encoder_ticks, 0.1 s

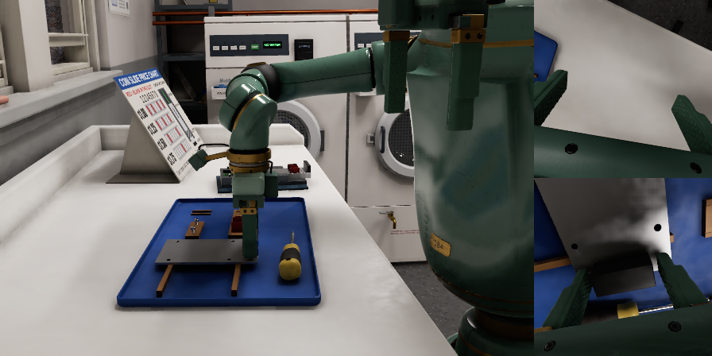R joints 93 22 -91 100 -131 106 60, 468 -55 33, 0 0 -100, -26 -97 0, 68. L joints -3 126 38 121 164 -107 80, 370 293 286, 0 0 -100, 0 100 0, 110. Torso joints 270. Base. Camera 646 770 355, -23 -94 -25, -97 25 -2
3106,2298,1011,3190,558,3252,2734,68,2017,3478,2475,3419,3913,831,2959,110,270,0,0,2048

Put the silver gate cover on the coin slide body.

3104,2299,1012,3190,558,3251,2734,45,2017,3478,2475,3419,3913,831,2960,110,270,0,0,2048
